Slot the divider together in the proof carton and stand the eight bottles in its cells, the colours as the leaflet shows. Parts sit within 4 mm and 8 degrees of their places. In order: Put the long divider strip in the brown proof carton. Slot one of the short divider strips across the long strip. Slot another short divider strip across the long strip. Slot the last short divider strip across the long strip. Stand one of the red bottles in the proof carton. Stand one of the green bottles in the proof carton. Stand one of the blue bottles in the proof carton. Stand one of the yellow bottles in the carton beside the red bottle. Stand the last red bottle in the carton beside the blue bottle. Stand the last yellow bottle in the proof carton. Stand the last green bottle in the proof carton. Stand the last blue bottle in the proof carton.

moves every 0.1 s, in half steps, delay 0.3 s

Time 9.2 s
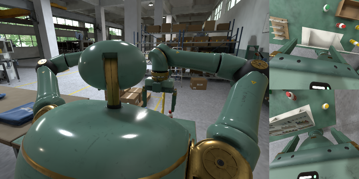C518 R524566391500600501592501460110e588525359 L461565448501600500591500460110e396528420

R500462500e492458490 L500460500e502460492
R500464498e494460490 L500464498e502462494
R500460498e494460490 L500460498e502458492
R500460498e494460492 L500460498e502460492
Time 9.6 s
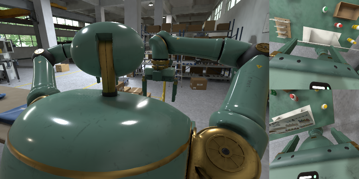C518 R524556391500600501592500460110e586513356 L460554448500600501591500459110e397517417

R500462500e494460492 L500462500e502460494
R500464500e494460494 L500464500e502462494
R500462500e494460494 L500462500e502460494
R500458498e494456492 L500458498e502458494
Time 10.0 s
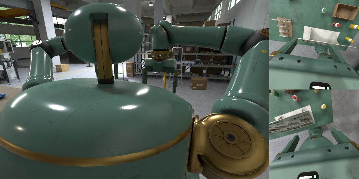C518 R524547391500600501592501460110e585504353 L460545448500600501591500459110e397508416

R500460498e494456492 L500460498e502458494
R500460500e494458494 L500460500e502458494
R500458500e494458494 L500458500e502458494
R500460500e494458494 L500458500e502458494
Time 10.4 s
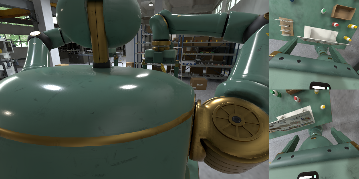C518 R524538391500600501592501460110e584495352 L461537448500600501591500459110e398499415

R500462498e496460496 L500462498e502460496
R500460498e496460496 L500460498e502460496
R500460500e496458496 L500460500e502460496
R500462500e496458496 L500462500e502460496
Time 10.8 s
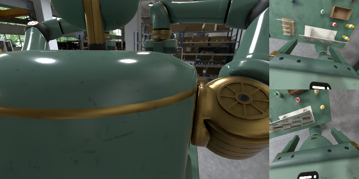C518 R524530391500600501592500460110e583486350 L460528448500600501591500459110e398489413

R500460500e496458496 L500460500e502458496
R500458500e496458496 L500458500e502458496
R500458500e496458496 L500460500e502458496
R500460498e496458496 L500460500e502458498
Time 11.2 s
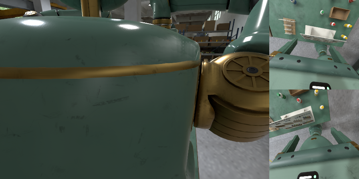C518 R524521391500600501592501460110e582477349 L461520448501600501591500459110e399480413

R500460498e496458498 L500460498498500500500e502460498
R500458500e496458498 L500458498e502458498
R500458500e496458498 L500458500e502458496
R500462500e496460498 L500462500e500460498
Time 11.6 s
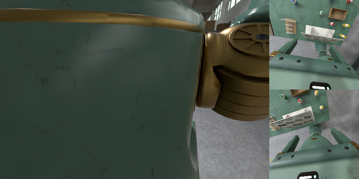C518 R524512391500600501592500460110e582468348 L461511448500600501591500459110e399471412

R500468498e498462500 L500468500e498464500
R500476498498500500500e500470500 L500476500e498470500
R500486500e500480500 L500484500e498480500
hold
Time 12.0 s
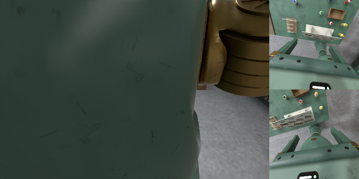C518 R524504392500600501592501460110e581458347 L461502448501600500591499459110e400462411

R500496500
hold
hold
hold
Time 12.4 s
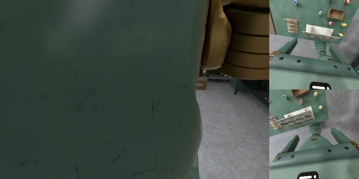C518 R524502392500600500592500460110e581454347 L461500448501600500591499459110e400458411

hold
B498498500
B495493501
B492487502
B489482503
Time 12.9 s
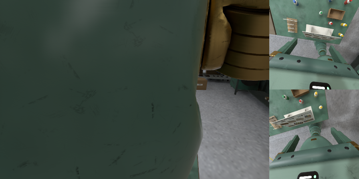C518 R524501392500600500592500460110e581454347 L461500448501600500591499459110e400458411

L504496492 B486478503
B483473503
B480469504
B477466505
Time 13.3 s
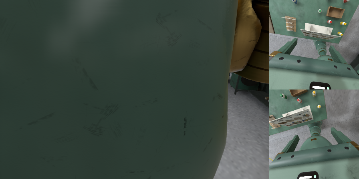C518 R528501386500600500592500461110e584454343 L464500442501600500592499460110e403458406

B476463505
B475461505
B474460506
B474460506
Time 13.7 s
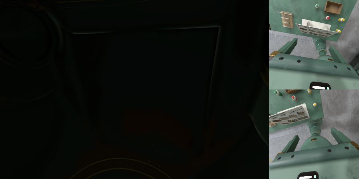C518 R536501372500600500592500462110e592454331 L471500428501600500592499461110e410458392

B475460505
B475461505
B476464505
B478466505
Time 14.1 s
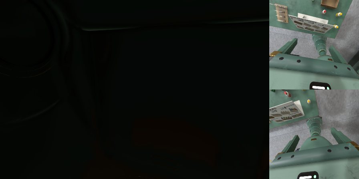C518 R547501356500600500593500463110e604454315 L481500410501600500593499463110e420458373

B480469504
B482473504
B485477503
B489482502
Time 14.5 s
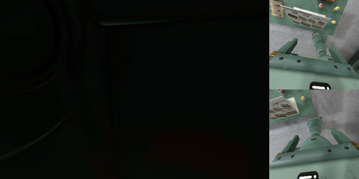C518 R557501341500600500594500465110e614454301 L490500394500600500593500464110e430458356

B492487502
B495492501
B498497501
B500497505
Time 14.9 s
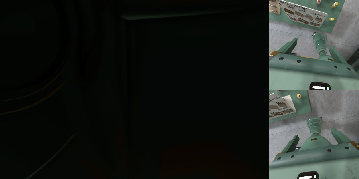C518 R563501332500600500594500466110e621454292 L496499385500600500594500465110e437458346

B500493511
B500488518
B501483525
B501478532
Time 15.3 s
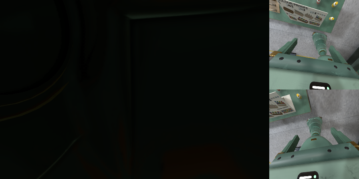C518 R563501332500600500594500467110e623454291 L495500384501600500594499466110e438458343

B501474537
B501470544
B502466549
B502462555
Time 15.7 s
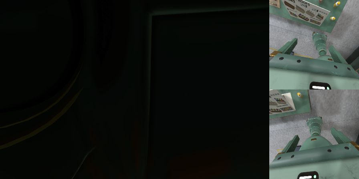C518 R565501332500600500597500475110e627454296 L493500378501600500597499474110e438458334

B502459561
B502456564
B503453568
B504450572
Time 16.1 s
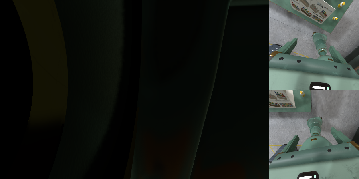C518 R567501334500600500600500490110e634454307 L489500368501600500599499490110e442458317

B503448575
B503446578
B504445580
B505444582
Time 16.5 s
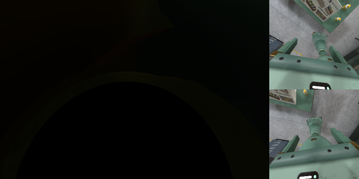C518 R570501336500600500599500511110e641454324 L486500353501600500599499511110e451458294

B504443583
B504442583
B505443582
B505443583
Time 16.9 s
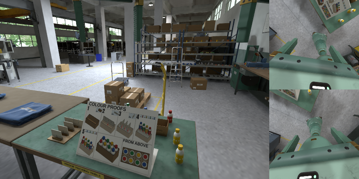C518 R572501340500600500593500536110e644454345 L487500335500600501594499535110e467458270

B504444582
B504445581
B504447578
B503449574
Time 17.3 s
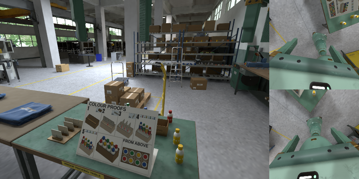C518 R574501345500600500581500558110e642454368 L493500319500600501582499558110e490458250

B503451571
B503453569
B503456564
B502459558
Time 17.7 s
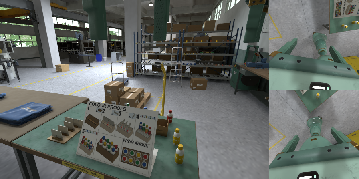C518 R574501349500600500566500576110e635454387 L502500305500600501566499575110e515458237

B501462554
B501467548
B502471542
B501475537
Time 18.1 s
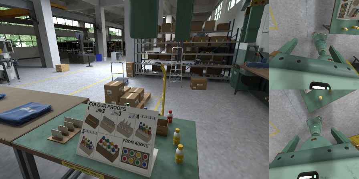C518 R574501353500600500550500587110e625454402 L511500295500600501550499586110e538458231

B500480530
B501484523
B501488517
B500493511
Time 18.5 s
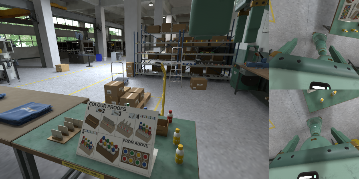C518 R573501355500600500539500592110e617454411 L517500290500600500539500592110e554458229

B500496504
B500497500
B500494500
B500489500
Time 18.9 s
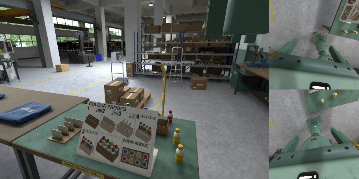C518 R573501355500600500534500594110e614454414 L520500288500600500535500594110e560458229

B500484500
B500479500
B500474500
B500470499
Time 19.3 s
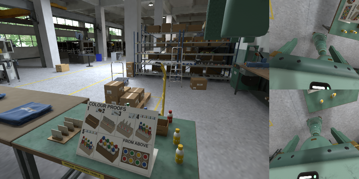C518 R574501358500600500534500594110e615454417 L521500291500600501535499594110e561458232

B500466499
B500463500
B500459500
B500456500
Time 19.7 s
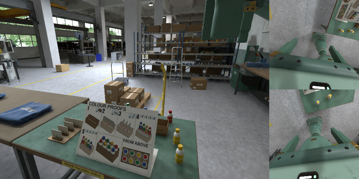C518 R578501370500600500535500594110e619454427 L525500303500600501535499594110e565458243

B500452500
B500449500
B500448500
B500446500
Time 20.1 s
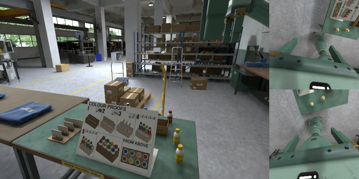C518 R585501387500600500535500594110e625454444 L532500320500600501535499594110e571458259

B500444500
B500442500
B500442500
B500440500
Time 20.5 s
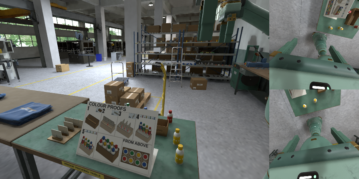C518 R593501410500600500535500594110e633454466 L540500343500600501535499594110e580458281

B500441500
B500441500
B500442500
B500442500
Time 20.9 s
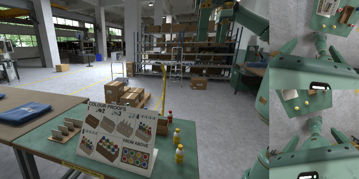C518 R602501434500600500535500594110e642454490 L549500367500600501535499594110e589458305

B500444500
B500446499
B500448499
B500451500
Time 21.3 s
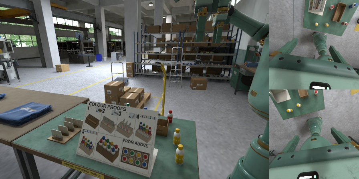C518 R611501458500600500535500594110e651454514 L558500391500600501535500594110e598458329

B500454500
B500457500
B500459500
B500463500
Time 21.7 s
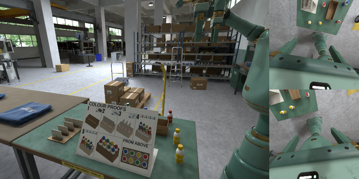C518 R619501480500600500535500594110e659454536 L566500413500600500535500594110e606458351

B500467500
B500472500
B500476500
B500480500
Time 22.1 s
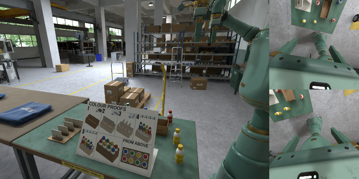C518 R625501496500600500535500594110e666454553 L573500429500600500535500594110e612458368

B500484500
B500490500
B500494500
B500496502
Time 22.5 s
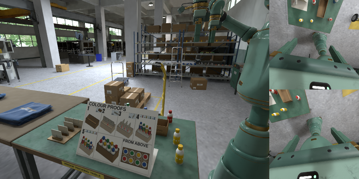C518 R629501505500600500535500594110e669454563 L576500438500600500535500594110e616458378

B500494510
B500487520
B500479531
B501472542
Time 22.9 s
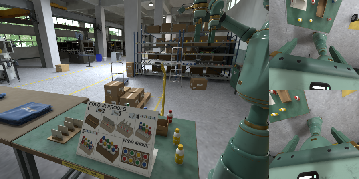C518 R629501507500600500534500594110e670454566 L577500440500600501535500594110e617458381

B502466551
B502459560
B502455567
B503452573
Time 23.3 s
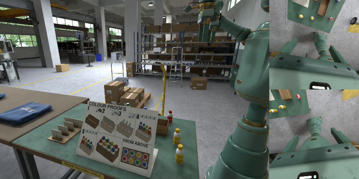C518 R629501508500600500524500597110e664454571 L584500436500600501524499597110e628458382

B504450575
B504448576
B503448576
B503448577
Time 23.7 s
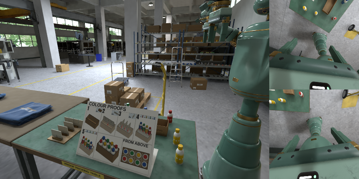C518 R627501511500600500503500600110e649454579 L598500430500600501504499600110e651458387

B503452572
B503455566
B503459559
B502465552
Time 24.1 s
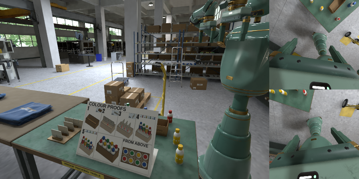C518 R623501514500600500480500598110e629454585 L614500429500600500480499598110e677458398

B501472543
B500478532
B500485521
B500493510
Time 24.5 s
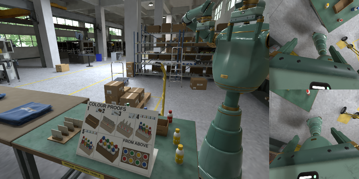C518 R620501515500600500463500593110e613454586 L626500430500600500464500593110e694458411

hold
hold
hold
hold
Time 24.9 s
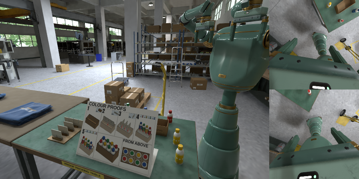C518 R620501515500600500458500591110e607454586 L630500431500600500459500591110e700458417

hold
B500499501
B501496503
B502492507
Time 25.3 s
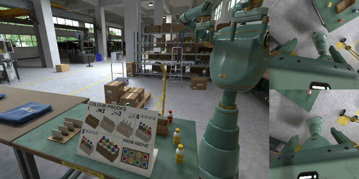C518 R620501515500600500458500591110e607454586 L630500430500600500459499591110e700458417

B503487512
B505482516
B506477520
B507473525
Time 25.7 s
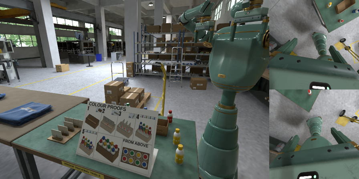C518 R619501515500600500457500590110e605454586 L630500431500600501457499590110e700458419

B509468529
B510464532
B511460536
B512456540
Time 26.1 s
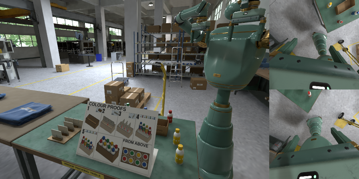C518 R613501518500600500451500587110e596454588 L630500435500600500451499587110e701458427

B513452542
B514448546
B515446549
B517443551
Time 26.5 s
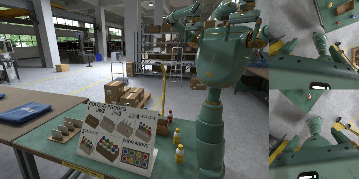C518 R604501523500600500441500581110e580454589 L630500442499600500442499581110e701458441

B518441553
B518439555
B519435558
B519434560
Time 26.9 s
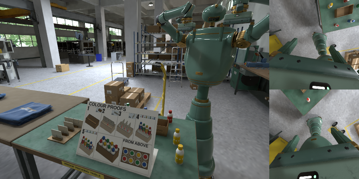C518 R590501527500600500430500571110e557454589 L629500451499600500430499571110e699458460

B519434560
B520433560
B521431562
B520432561
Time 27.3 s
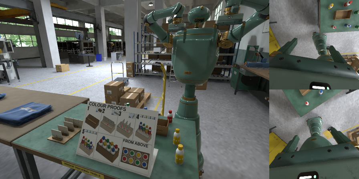C518 R574501529500600500418500557110e531454584 L625500461499600500418500558110e694458482

B520432561
B520433560
B520433560
B520434559
